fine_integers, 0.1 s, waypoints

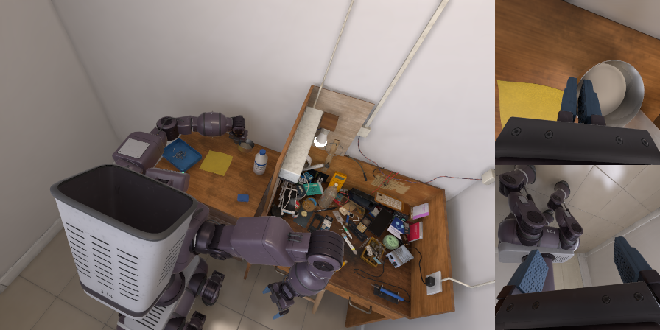R 131 -509 791, -40 29 -87, -71 -70 10, 94. L 804 -43 934, 24 5 -97, 13 -99 -2, 7. Camera -107 -393 2006, 58 18 -80, 39 -92 8
13087,-50882,79093,-26878,11697,7649,9400,80366,-4286,93400,-30761,-1998,-3728,739

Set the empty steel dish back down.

13092,-50882,79103,-26820,11674,7682,9400,84032,-9180,90800,-31569,670,-6301,0
